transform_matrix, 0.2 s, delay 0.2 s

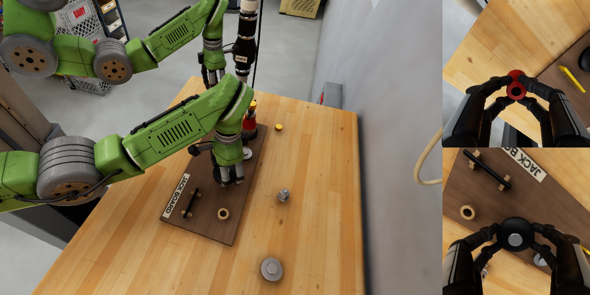R 485 35 65, 0 0 -100, -43 90 0, 52, tips 19 -35 146, 18 33 146, -18 32 146, -18 -34 146. L 404 369 89, 0 0 -100, 51 -86 1, 7, tips 21 9 144, 18 -14 145, -18 -7 144, -18 8 144. Base. Camera 504 -292 589, -6 61 -79, 99 12 2
right matrix: -0.903 -0.430 0.002 0.485 -0.430 0.903 0.003 0.035 -0.004 0.002 -1.000 0.065; gripper: 0.052; thumb: 0.019 -0.035 0.146; index: 0.018 0.033 0.146; middle: -0.018 0.032 0.146; ring: -0.018 -0.034 0.146
left matrix: 0.860 0.510 0.004 0.404 0.510 -0.860 -0.004 0.369 0.001 0.006 -1.000 0.089; gripper: 0.007; thumb: 0.021 0.009 0.144; index: 0.018 -0.014 0.145; middle: -0.018 -0.007 0.144; ring: -0.018 0.008 0.144
base: 0.000 0.000 0.000

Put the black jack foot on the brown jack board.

right matrix: -0.903 -0.430 0.003 0.485 -0.430 0.903 0.004 0.035 -0.004 0.002 -1.000 0.066; gripper: 0.037; thumb: 0.019 -0.007 0.138; index: 0.020 -0.008 0.129; middle: -0.016 -0.008 0.129; ring: -0.015 0.007 0.130
left matrix: 0.864 0.504 0.003 0.398 0.504 -0.864 -0.003 0.370 0.001 0.004 -1.000 0.090; gripper: 0.000; thumb: 0.018 -0.012 0.132; index: 0.018 0.021 0.124; middle: -0.018 0.022 0.124; ring: -0.018 -0.022 0.124
base: 0.008 -0.006 0.009
